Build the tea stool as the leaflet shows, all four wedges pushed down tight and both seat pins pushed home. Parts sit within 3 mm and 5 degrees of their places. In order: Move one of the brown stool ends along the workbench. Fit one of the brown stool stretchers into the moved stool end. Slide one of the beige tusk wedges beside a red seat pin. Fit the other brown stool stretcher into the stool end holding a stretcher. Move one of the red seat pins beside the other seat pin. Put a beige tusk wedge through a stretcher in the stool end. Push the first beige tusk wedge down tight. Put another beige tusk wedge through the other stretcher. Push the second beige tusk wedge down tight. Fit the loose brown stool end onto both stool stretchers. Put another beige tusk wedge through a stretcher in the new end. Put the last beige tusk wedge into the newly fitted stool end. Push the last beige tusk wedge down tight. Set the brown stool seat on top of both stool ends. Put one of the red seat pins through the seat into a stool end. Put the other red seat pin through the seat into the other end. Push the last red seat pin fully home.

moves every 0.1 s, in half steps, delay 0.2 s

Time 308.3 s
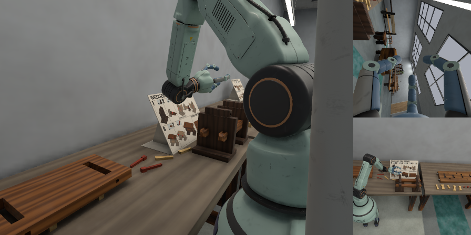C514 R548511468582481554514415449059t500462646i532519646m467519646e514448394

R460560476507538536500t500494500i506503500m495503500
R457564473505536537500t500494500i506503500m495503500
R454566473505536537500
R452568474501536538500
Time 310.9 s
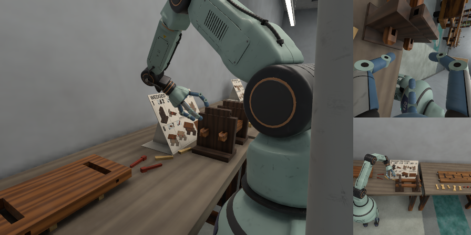C514 R526548456577564505554440440080t500451646i542524646m459524646e510451395

R491516504501470523500t500505500i496498500m504498500
R488524510501472523500t500504500i495497500m505498500
R484532515501472523500t500504500i496498500m504498500
R481536519501470523500t500505500i496498500m504498500
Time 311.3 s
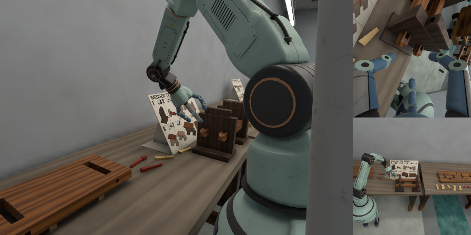C514 R524552457562576521575452454075t500455646i540523646m461523646e514443389

R481540522501470523500t500510500i491495500m509495500
R477544527501470523500t500512500i490494500m510494500
R473548532501470523500t500503500i496497500m504497500
R476550532501470523500t500503500i497498500m503498500
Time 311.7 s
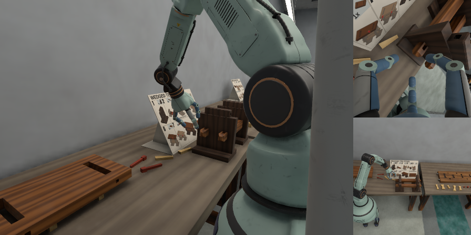C514 R519561462542585533590466473057t500464646i532518646m469518646e517443390

R485552531502470522500t500511500i491495500m509495500
R498556537504472524500t500504499i496498499m504498499
R509560540501472523500t500503500i497498500m503498500
R513562532501480516500t500504500i496498500m504498500
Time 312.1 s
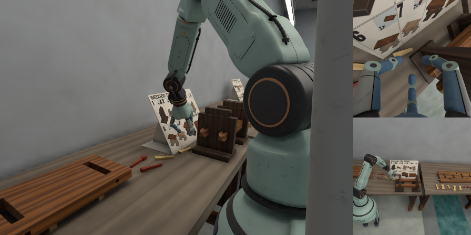C514 R515573470519589541598482494041t500472646i525514646m475514646e519447396

R511562521502488511500t500504501i497498501m503498501
R507552510t500504500i496498500m504498500
R505534504t500502499m503498499
R502516503501500502500t500506498i493496497m507496497
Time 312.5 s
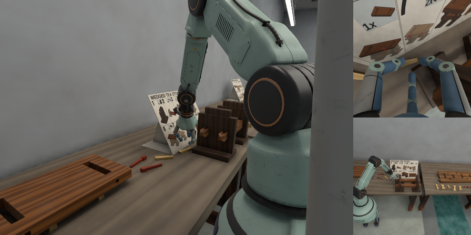C514 R517586475506590542599491504035t500475647i522513647m478513647e522455405

Rt500502499i498499499m502499499
R500500500t500504499i495497498m505497498
Rt500498502i502501502m497502502
hold
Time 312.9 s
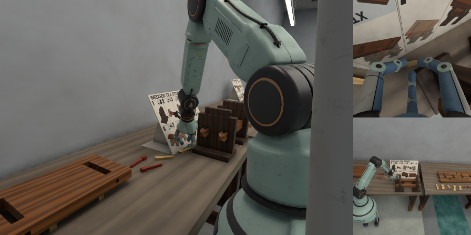C514 R517588475506590543600492504026t500478645i518511645m482510645e522456406

R501502502t500497501
R501512502t500499500
R500524500500498500500
R500526500
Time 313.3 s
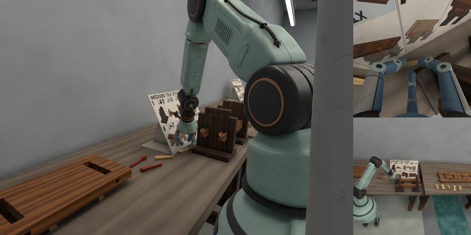C514 R517589475506590543600491504031t500476647i520511647m480512647e522457407

R499524498500498500500
R499518498
R500512500
R500506500
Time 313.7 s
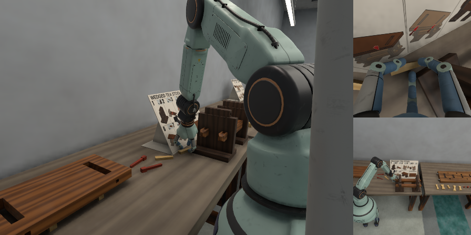C514 R517595475505590543599491506031t500476647i520511647m480512647e521461409

hold
Rm498500501
Rt500506500i495497500m503497501
Rt500510500m507495501
Rt500505500i495497500m503497501
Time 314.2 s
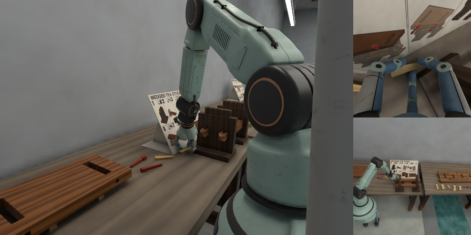C514 R517595475505590543599491506030t500476647i520511647m481512646e521461410

Rt500500499i495497500m499500500
Rt500503498i496498498m502497498
Rt500507497i493496496m507494496
R499502498t500510496i490494493m511493494
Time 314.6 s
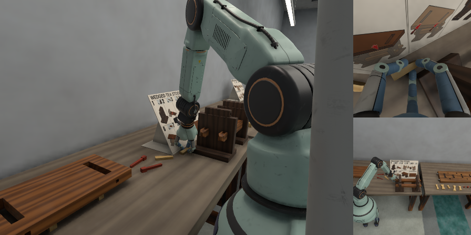C514 R517595475505590543599491506019t500482646i514508647m485510647e521461410

R500502493502498496500i492495495
R501500487505496492500i496498498m510492494
R500500486505496490500t500504498i503503503m506492496
R501500487505496490500i505504503m505491496
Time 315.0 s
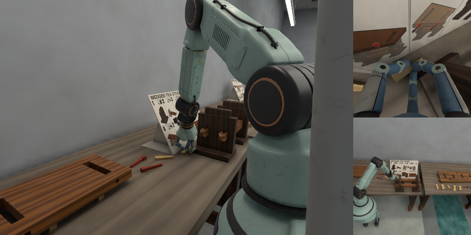C514 R517595474507589544599488507010t500485645i507503642m488511646e520461409

R501502487503496491500t500505498i504504503
R501502487505494490500t500506498i501501501m505490496
R502502484505494490500i495497498
R501502483505496490500t500507497i494496496m507490495
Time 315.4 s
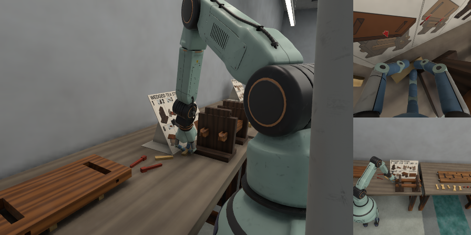C514 R518595471512587548598480510013t500485645i511507645m488510645e517461408

R502502484505496490500
R502502484503496491500i497498498
R501502490m507489495
hold
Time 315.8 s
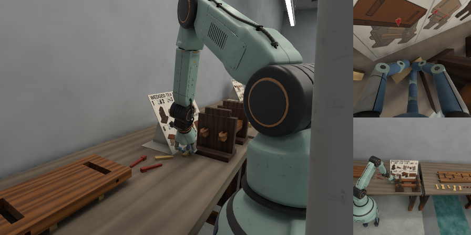C514 R518595468517584552596473512009t500485645i505503641m488510646e515461406

hold
Rt500505498m506493496
R502502499502498499500t500502499m502497499
Rt500499500i501501500m499500500
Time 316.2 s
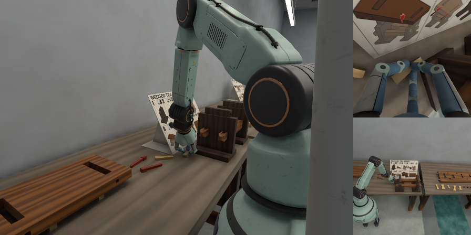C514 R518595467517584552595473512008t500485645i504503641m487510646e514461406

R500502500500500500500t500497500i503502500m497501500
Rt500495500i505503501m496502500
Rt500488501i514508504m489504500
Ri515508504m491503500
